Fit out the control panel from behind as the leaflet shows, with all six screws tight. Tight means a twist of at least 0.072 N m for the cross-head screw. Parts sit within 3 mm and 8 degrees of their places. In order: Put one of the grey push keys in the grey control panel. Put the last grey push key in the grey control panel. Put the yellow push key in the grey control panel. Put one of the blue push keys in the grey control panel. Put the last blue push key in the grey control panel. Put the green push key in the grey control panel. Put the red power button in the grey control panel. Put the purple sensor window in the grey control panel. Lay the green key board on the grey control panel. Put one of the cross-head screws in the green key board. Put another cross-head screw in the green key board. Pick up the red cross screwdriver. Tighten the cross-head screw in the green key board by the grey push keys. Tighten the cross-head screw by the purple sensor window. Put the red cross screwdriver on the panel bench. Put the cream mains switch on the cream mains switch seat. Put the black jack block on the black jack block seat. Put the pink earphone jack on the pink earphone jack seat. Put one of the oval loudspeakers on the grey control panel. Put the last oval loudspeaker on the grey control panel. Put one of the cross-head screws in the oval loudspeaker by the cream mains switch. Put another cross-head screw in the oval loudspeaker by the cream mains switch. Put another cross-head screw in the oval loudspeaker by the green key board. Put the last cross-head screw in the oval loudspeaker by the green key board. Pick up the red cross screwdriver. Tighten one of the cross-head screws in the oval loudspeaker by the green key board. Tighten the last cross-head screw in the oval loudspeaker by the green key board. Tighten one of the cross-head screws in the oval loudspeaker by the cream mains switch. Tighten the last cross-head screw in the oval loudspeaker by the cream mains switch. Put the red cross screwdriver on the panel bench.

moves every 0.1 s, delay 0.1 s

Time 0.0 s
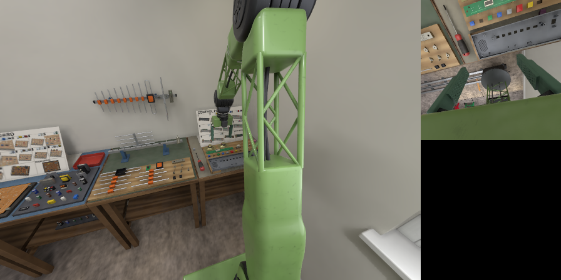C534 R513621427500600500596500527104e524484339

hold
R499500513503499501500
R497501533508497501500
R496502545511496501500
R495501547512495502500
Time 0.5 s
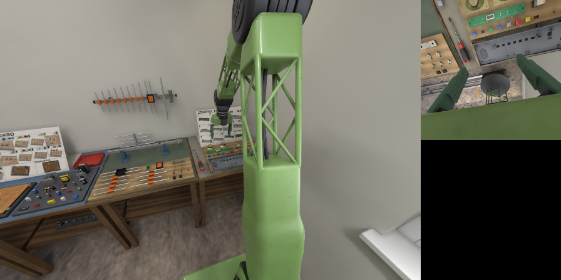C534 R512622440499600510595498531104e524486344

R496500547513495502500
R495499547513495502500
R494499547512495502500
R494499548513496502500
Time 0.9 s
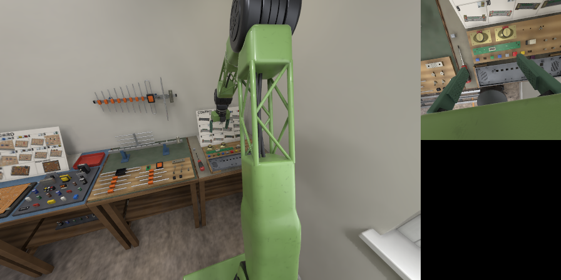C534 R510621460494596527593495537104e524490352

R495500548513496502500
R496499547513495502500
R495499547513495502500
R494498548513496502500
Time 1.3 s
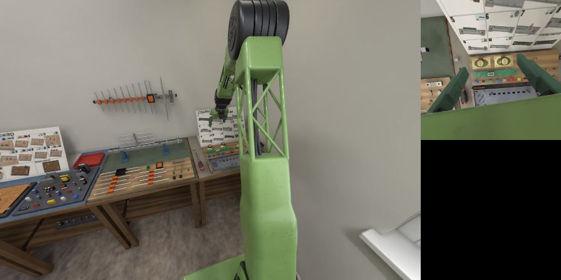C534 R508621481489589544590490542104e524496361

R495498548513496502500
R495498547513495502500
R497498534509497502500
R499500515504499501500
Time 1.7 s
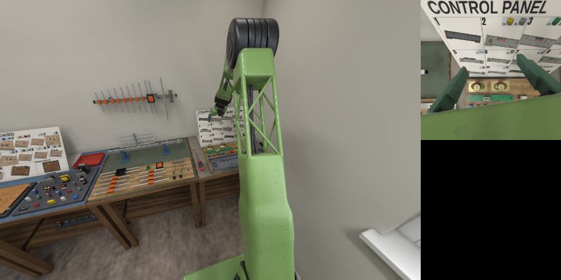C534 R507620500484581556588485546104e524502370

R499499503
R499500500
hold
hold
R519503509
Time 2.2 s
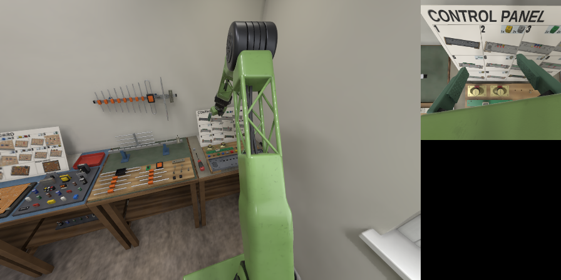C534 R506620501484580558588485546104e524502370

R538507518
R546510522
R544507521
R545508520
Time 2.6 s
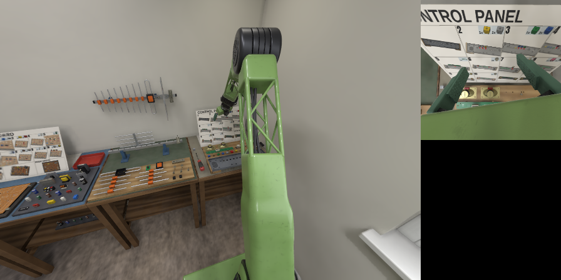C534 R522623508484580557588485546104e534508377

R546508520
R545508520
R532506515
R514503506
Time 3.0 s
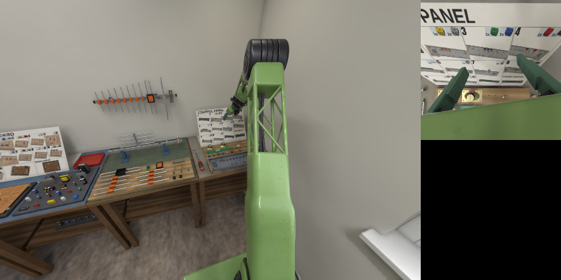C534 R542627516483580557588485546104e544514383

R502499501
hold
hold
R499500500
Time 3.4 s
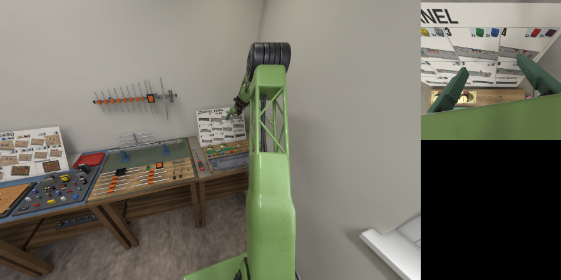C534 R543627517484580558588485546104e544514384

R497500500 B500500499
R495500500500499500500 B500500498
R492500500 B500500496
R489500500500499500500 B500500494
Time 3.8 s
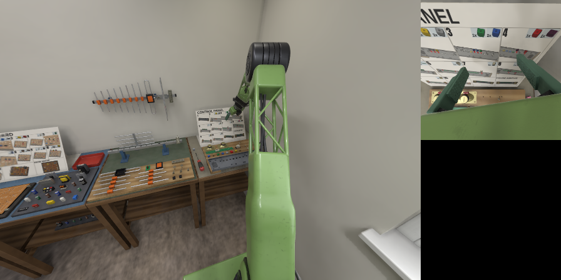C534 R542627517483580557587485546104e544514384

R486500500500498500500 B500500492
R483500500500498500500 B500500491
R479500500500498500500 B500500489
R476500499500497500500 B500500488
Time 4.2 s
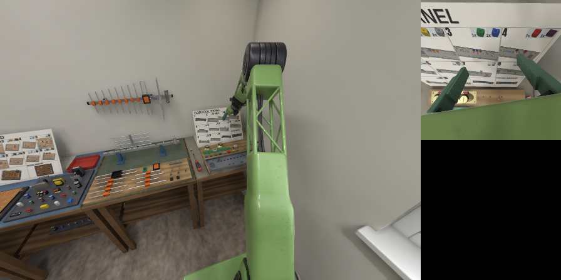C534 R533627517482580557586485549104e540514384

R475500499500497500500 B500500486
R472500499500497500500 B500500485
R469500498500497500500 B500500484
R467500497500497500500 B500500483
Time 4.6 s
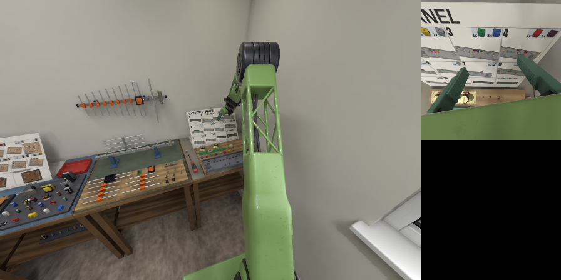C534 R521627517479580556584485553104e534514384

R465500497500496500500 B500500481
R464500497500496500500 B500500480
R462500496500496500500 B500500479
R460500495500495500500 B500500479
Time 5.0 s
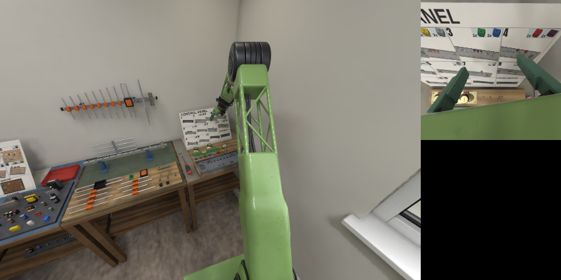C534 R505627515476580555580485558104e526513384

R459500494500495501500 B500500478
R459500493500495501500 B500500477
R458500492500495500500 B500500477
R457500491500495500500 B500500477
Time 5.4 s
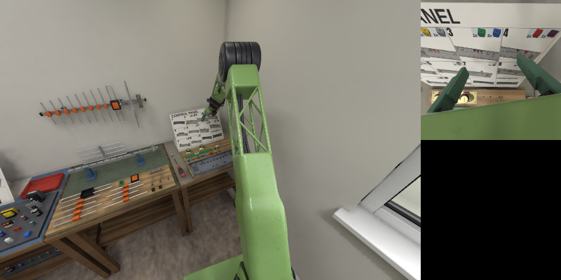C534 R486627512471580553576485564104e517513383

R457500490500496500500 B500500476
R457499489500496500500 B500500476
R457499488500495500500 B500500476
R458500488500495500500 B500500476
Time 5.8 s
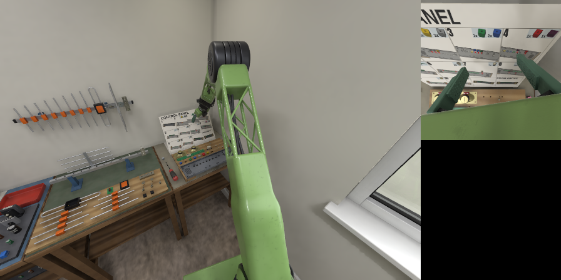C534 R467627508468580551571485569104e508513381

R459501488500495500500 B500500477
R459501487500495500500 B500500477
R460500486500495500500 B500500478
R462499486500496500500 B500500478
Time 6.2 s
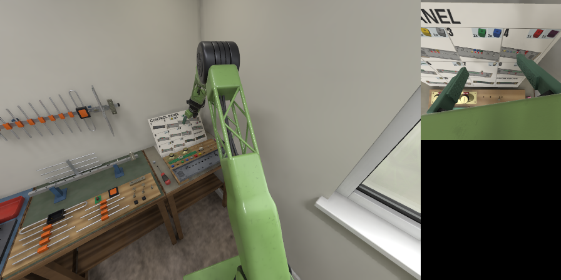C534 R449627502464580548566485574104e499513378

R464500486500496501500 B500500479
R465500486500496501500 B500500480
R468500487500496500500 B500500481
R469500486500496500500 B500500482
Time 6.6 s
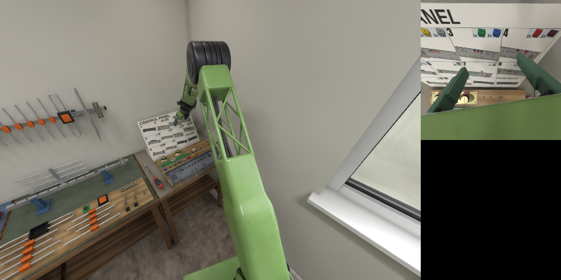C534 R433627496461580546561485578104e492513376

R472500487500496500500 B500500483
R474500488500497500500 B500500484
R477500489500497500500 B500500486
R478500489500497500500 B500500487
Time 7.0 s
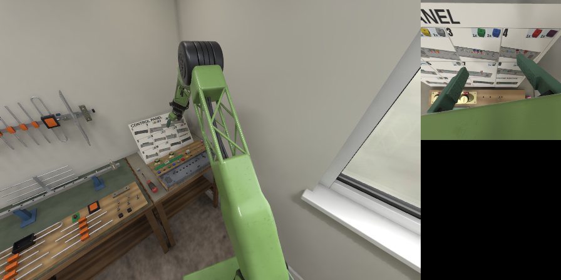C534 R421627491459580544557485581104e486513374

R481500490500498500500 B500500489
R484500492500498500500 B500500490
R487500493 B500500492
R490500495500499500500 B500500493
